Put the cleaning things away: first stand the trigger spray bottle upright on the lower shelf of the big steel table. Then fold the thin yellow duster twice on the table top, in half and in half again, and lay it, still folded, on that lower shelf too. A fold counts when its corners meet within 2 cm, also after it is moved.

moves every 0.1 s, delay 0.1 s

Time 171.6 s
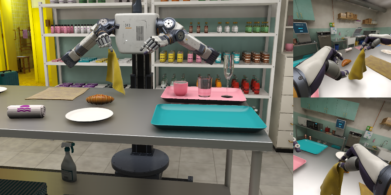C514 R453531659540578452486453413000t514539625i517551625m507545563r490543556l478541551e377551739 L498533664426567496533542584026t515482624i515424625m507457574r490459566l478461559e603546730

hold
hold
hold
R505500501500503499500 L504503501499501500500
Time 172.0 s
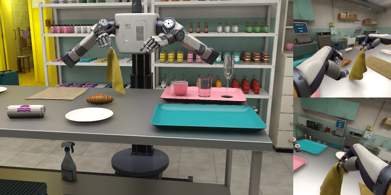C514 R453531659540578452486453413000t514539625i517551625m507545563r490543556l478541551e377551739 L498533664426567496533542584026t515482624i515424625m507457574r490459566l478461559e603546730

R511500503500505498500 L508505502498502499500
R519500504500507497500 L513508503496502498500
R523500505500509496500 L516510504495502498500
R526501506500511495500 L517512505495502498500
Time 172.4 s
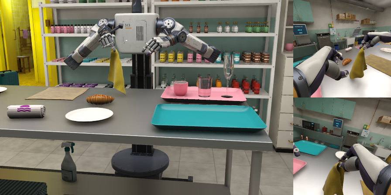C514 R458531660539577449478454414000t514539625i517551625m507545563r490543556l478541551e382554737 L501535665428569495536545582026t515482624i515424625m507457574r490459566l478461559e606544733

R526500506499512495500e535511483 L518512505495502498500e520480518
R527500506499512495500 L518513505494503498500
R527500506500512495500 L519513505494503498500
R527501507500512495500 L519513505494502497500
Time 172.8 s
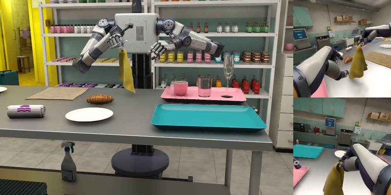C514 R469531663536573442460456420000t514539625i517551625m507545563r490543556l478541551e397559730 L509540667429570492540550577026t515482624i515424625m507457574r490459566l478461559e613537741

R527500507500512495500 L518512505495502497500
R527500507499512494500 L518512506495503497500
R526501506499512494500e538501490 L519513506494503498500
R522505504500510495500 L519513505494503498500
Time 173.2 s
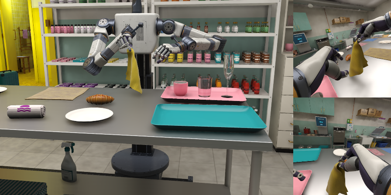C514 R480531666531570436443460428000t514539625i517551625m507545563r490543556l478541551e414562726 L517545670432573489545553572026t515482624i515424625m507457574r490459566l478461559e618529748

R515508501500508497500 L517513505495503498500
R506512499500505498500 L513510504496502498500
R498513497 L509507503496501498500
R495511497 L506504502
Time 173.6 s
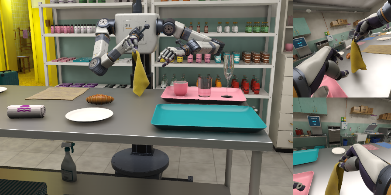C514 R485535666528569433435462434000t513539625i517550625m507545563r490543556l478541551e424563726 L523550672434574486549557566026t515482624i515424625m507457574r490459566l478461559e618535757

R496507498 L504503501499501499500
R498504499
hold
hold
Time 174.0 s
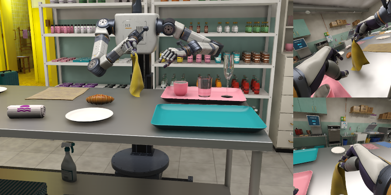C514 R483538666528569433435462434000t513540625i517550625m507545563r490543556l478541551e422565727 L525551672435574485550557565026t515482624i515424625m507457574r490459566l478461559e617538760

L500500500
hold
hold
hold
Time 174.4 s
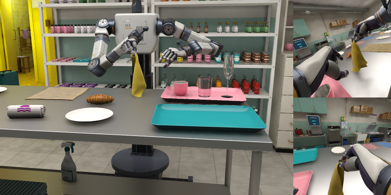C514 R483538666528569433435462434000t513540625i517550625m507545563r490543556l478541551e421565728 L525551672435574485550557565026t515482624i515424625m507457574r490459566l478461559e617538760

hold
hold
hold
hold
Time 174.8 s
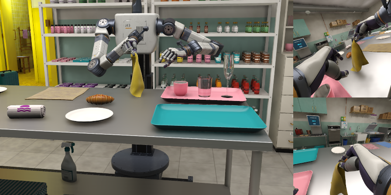C514 R483538666528569433435462434000t513540625i517550625m507545563r490543556l478541551e421565728 L525551672435574485550557565026t515482624i515424625m507457574r490459566l478461559e617538760

hold
hold
hold
hold
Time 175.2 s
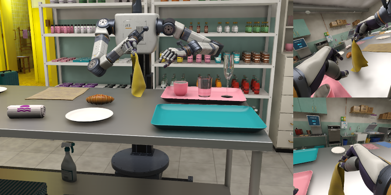C514 R483538666528569433435462434000t513540625i517550625m507545563r490543556l478541551e421565728 L525551672435574485550557565026t515482624i515424625m507457574r490459566l478461559e617538760

hold
hold
hold
hold
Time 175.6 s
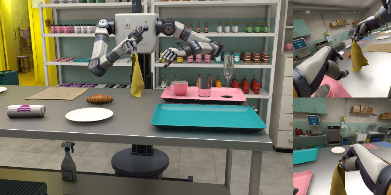C514 R483538666528569433435462434000t513540625i517550625m507545563r490543556l478541551e421565728 L525551672435574485550557565026t515482624i515424625m507457574r490459566l478461559e617538760

hold
hold
hold
hold
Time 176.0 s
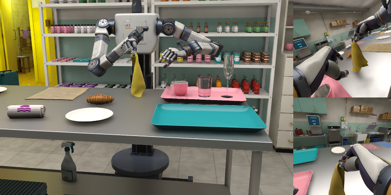C514 R483538666528569433435462434000t513540625i517550625m507545563r490543556l478541551e421565728 L525551672435574485550557565026t515482624i515424625m507457574r490459566l478461559e617538760

hold
hold
hold
hold
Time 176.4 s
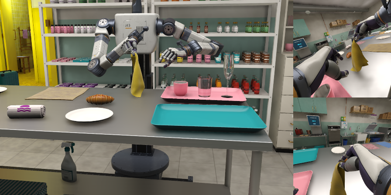C514 R483538666528569433435462434000t513540625i517550625m507545563r490543556l478541551e421565728 L525551672435574485550557565026t515482624i515424625m507457574r490459566l478461559e617538760

hold
hold
hold
R496503497 L499501501
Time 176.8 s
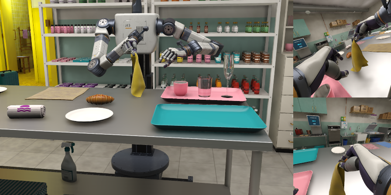C514 R483538666528569433435462434000t513540625i517550625m507545563r490543556l478541551e421565728 L525551672435574485550557565026t515482624i515424625m507457574r490459566l478461559e617538760

R491506495500499500500 L497502501
R486509492500498500500 L495503502500499500500
R482511491500498500500 L494503503
R480513490500497499500e474501511 L493504503
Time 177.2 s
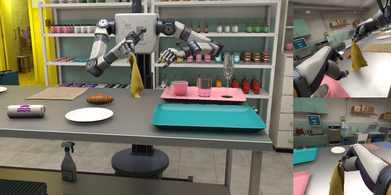C514 R480540663529569434436462433000t513540625i517550625m507545563r490543556l478541551e418565729 L523552673435574485550557565026t515482624i515424625m507457574r490459566l478461559e617537759

R479514489500497499500e471500512 L493504503499499500500
R478514489500497500500 L492504503
R478514490500496500500 L492504504500499500500
R477514492500495500500 L492504503e504490493
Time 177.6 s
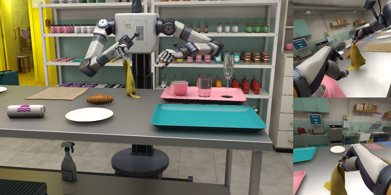C514 R471546658532569435439463430000t513540625i517550625m507545563r490543556l478541551e406566734 L520554674435574483549558565026t515482624i515424625m507457574r490459566l478461559e617536759

R476514494499494501500 L492505503500499500500e504488492
R475514497499493501500 L492505503e503490493
R475514500499492501500 L492504504500499500500e502492494
R475513503499491501500 L492505504500499499500e501495494
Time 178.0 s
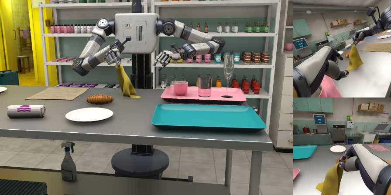C514 R462552656537569438446462425000t513540625i517550625m507545563r490543556l478541551e393565740 L517556675435574483548558566026t515482624i515424625m507457574r490459566l478461559e619532756

R475512505499490502500 L492505504500499499500e500497494
R476512506499490502500 L492504503500499500500e498504497
R478510506499490502500 L492504503e497508499
R481509504500492501500 L494503502500499500500e496512502
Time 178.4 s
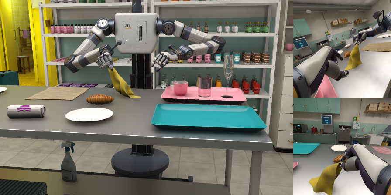C514 R452557657544569442458459419000t512540625i517550625m507545563r490543556l478541551e378561750 L514558676436574482547557567026t515482624i515424625m507457574r490459566l478461559e619531754

R485507503500494501500 L496503502500499500500e495512503
R490506502500495501500 L497502501500499500500e496511504
R493504502 L498502501
R496502501500498500500
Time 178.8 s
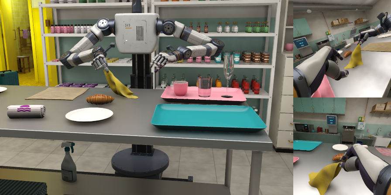C514 R446560659548570446466458416000t512540624i517550625m507545563r490543556l478541551e369555757 L512559677436574481546557567026t515482624i515424625m507457574r490459566l478461559e617536755

hold
hold
L500500500
hold
R499502500500500501500 L496501499500502499500t500495500i500505500
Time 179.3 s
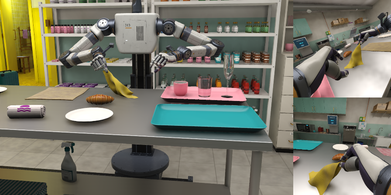C514 R446560659548570447467458415000t512540624i517550625m507545563r490543556l478541551e368554758 L512559677436574481547557567026t515482624i515424625m507457574r490459566l478461559e616537755

R496505500499500502500 L491503496500504496500
R493508499499499503500 L486505492500507493500t500495500i500505500
R491510498499498503500 L481507490501510491500t500497499i500504499
R489513497499498504500 L477509489501512489500t501489498i502511498m500500497r500500498l501500498
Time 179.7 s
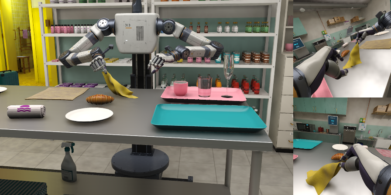C514 R444562659547570446469456416000t512541624i517550625m507545563r490543556l478541551e367554759 L508561675440579486555554564019t515477624i515430625m507457574r490459566l478461559e614539750

R489514498498498505500 L474510488500514487500t500497499i500504499m500500499r500500499l501500500
R488514498498498505500 L472510488500515487500t501492498i501508498m500500498r500500498l500500498
R488514498498498505500 L472509488500515487500t499505501i499494501m499500502r500500501l500500501
R488514498498498505500 L472509488501514487500
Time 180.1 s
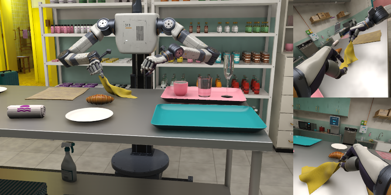C514 R439568657544572446475452416000t512541624i517550625m507545563r490543556l478541551e365553762 L498565670453588498575541551007t516469623i516438623m507457572r490460564l479461558e604547734

R489514498499498505500 L473509488501514486500
R488514498499498505500 L473510488500514486500
R488514498498498505500 L473510488500514487500
R489513498498498505500t512531483i506470480e497498504 L475510489500513489500
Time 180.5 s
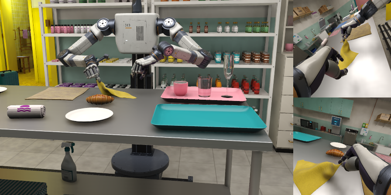C514 R434574656540574445481448417000t507553619i520535619m507545562r490543556l478541551e364553764 L487570665472596507591524535017t515475624i515431625m506457574r490460566l479461559e589550717

R491511498499499504500t511519489i503489492e497498502 L478508491500511490500
R493508499499499503500t510518490i502491493 L483506493500509492500
R495506499499499502500i502490493 L487504495500507494500
R497504500t508509497i500498499m500498501r500500501 L492503497500504496500
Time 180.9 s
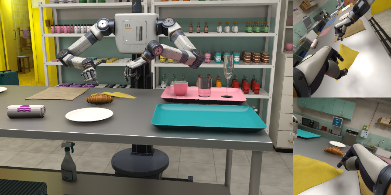C514 R430578655537574444485446417000t509558616i521529615m507547562r490543556l478541551e363552766 L479573661486598512597511520017t515476624i515431625m506457575r490460566l479461559e575549705

R498502500500500501500t509514494i502493495m500498501l500500501
Rt509513494i502493495
Rt507489506i497517508
Rt506486506i497521510m500497505r500498503l501499503
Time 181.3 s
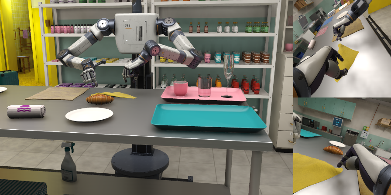C514 R430579655536575444486445417000t508556618i520531617m506547563r490543557l478542552e363552766 L478573661489599512598509518017t515476624i515431625m506457575r490460566l479461559e572548702

Rt506487505m500497507r500498506l501498505
Rm500498508r500498506l501498505
Rm500500506r500499505l500499504
Ri500510504m500500504r500499503l500500503
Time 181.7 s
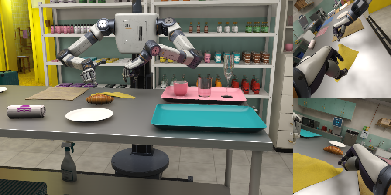C514 R430579655536575444486445417000t508548621i519542622m507543570r490541563l479539557e363552766 L478573661489599512598509518017t515476624i515431625m506457575r490460566l479461559e572548702

Rt505494502r500500502
Rt505494502
Rt505499501i501505502
R501500500500499500500t504497501i501505502 L501500500500499500500t500510500i499490500
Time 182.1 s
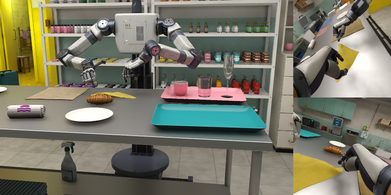C514 R430579655536575444486445417000t508547621i519544623m507543573r490541565l478539559e363552766 L478573661489599512598509518017t515476624i515431625m506457575r490460566l479461559e572548702

R503499500502496501500t504488502i501513504 L503499500501497500500
R505499501504492503500t503475502i500525504m500500501 L507497501502494501500i500492500
R507498501505489504500t502471502i500528503r500500501 L510495502503492501500
R508497502506487505500t502480501i499521500 L513494502503490501500
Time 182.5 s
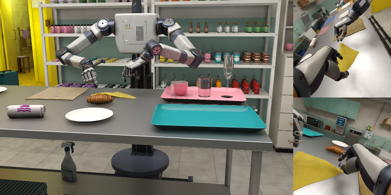C514 R431579656538577450494448415005t511532623i520561627m506543574r490541565l478539559e361549764 L480573661487598513597510524031t515485624i515421625m506457575r490460566l479461559e574548703

R509497502507486506500t502491500i499510499 L514493502503489501500
R509497502508485506500i498504499 L515493502504488502500
R510497502508484505500t501500500i497500499 L514493503504488502500
R509497502508484506500 L515493503504487501500
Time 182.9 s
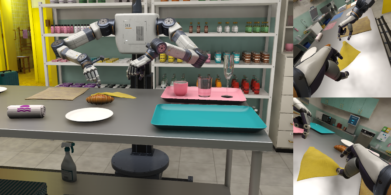C514 R435578657540585466516457411026t513518623i518575626m506543574r490541566l478539559e356536756 L485570663483597515591510540032t515485624i515421625m506457575r490460566l479461559e580548707

R510497502508484506500t501501501 L515493503504487501500
R510497502507485505500i499500500e503445466 L514493503504488501500
R511497502507485505500e509438463 L514493503503488502500
R511498502507485505500t501501500i499499500e519430459 L514494502503488502500e510498508
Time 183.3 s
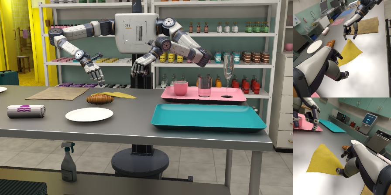C514 R439577659539591483538467414025t514519624i516575626m506543574r490541566l478539559e355516744 L491567664478596517582509556032t515485624i515421625m506457575r490460566l479461559e587547711

R510499502506487505500i499499500 L513495502503489501500e513497509
R505498499504490506500e537430461 L511495502503491501500
R505499500503490507500e537447469 L511494502503491501500
R509502504503487508500e534465475 L512494503503489501500
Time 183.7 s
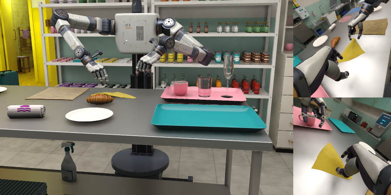C514 R443576660533594495555476420024t515520624i515574626m507543574r490541566l478539559e367488728 L496564665473595517573508568032t515485624i515421625m506457575r490460566l479461559e592546716

R513504504501485509500e528479480 L514493504504487501500
R515504504500484509500e523489484 L515493503504487502500
R515504503499484509500e520493486 L515493502504487502500
R514505503498485509500e520494487 L515493503504488501500
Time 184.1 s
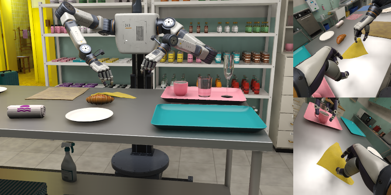C514 R447578662522598501573484434024t515520624i515574626m507543574r490541566l478539559e379478720 L501561667468593517559506580032t515485624i515421625m506457575r490460566l479461559e597544720

R515505503498484509500e520494487 L514492503504488501500
R515505503498485509500e521495487 L514493503503488501500
R515504503498485508500e519496489 L513494503503489501500
R512503502498487507500e517497491 L512495503503490501500
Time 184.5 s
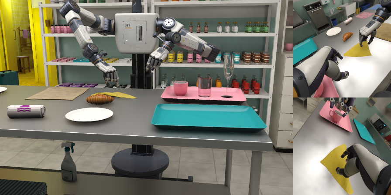C514 R453580663509600502587493452024t515520624i515574626m507543574r490541566l478539559e387476715 L507558668463592515544503590032t515485624i515421625m506457575r490460566l479461559e602541724

R510502502499489506500e516497492 L510496502503492501500
R508502501499492505500e513497494 L508496502502494501500
R506502501499495503500e508499496 L505497501501496501500
Re504500498
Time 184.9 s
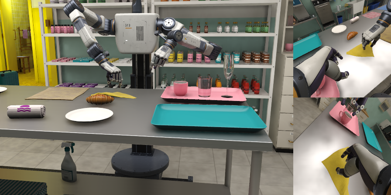C514 R457581664501600500594499465024t515520624i515574626m507543574r490541566l478539559e394475712 L511557669460591514534500594032t515485624i515421625m506457575r490460566l479461559e606539727

R500501500500499501500
L500500500
R500500500500500500500
hold
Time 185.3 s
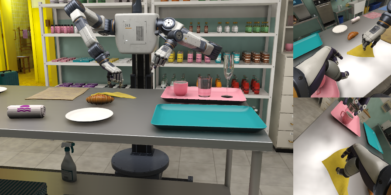C514 R457581664500600500594500467024t515520624i515574626m507543574r490541566l478539559e395474711 L511556669460590514533500594032t515485624i515421625m506457575r490460566l479461559e606538728

R500507501
R500516500
R500520500
R500516500
